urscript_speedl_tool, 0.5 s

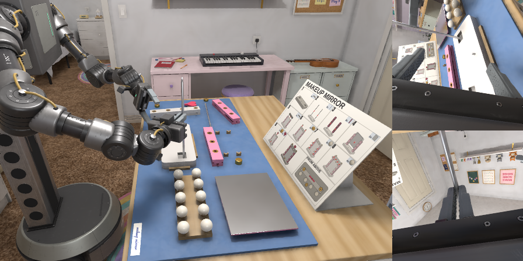R -48 386 796, 40 0 92, -92 0 40, 7. L -172 446 962, 53 40 -75, -33 91 26, 110. Base. Camera 1386, 0 48 88, 100 0 0

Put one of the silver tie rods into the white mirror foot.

speedl(in_tool([0.007, 0.000, -0.001, 0.00, 0.00, 0.01]), a=5) # right
rq_move(175) # right
speedl(in_tool([0.000, 0.000, 0.000, 0.00, 0.00, 0.00]), a=5) # left
rq_move(0) # left
set_base([0.000, 0.000, 0.000])
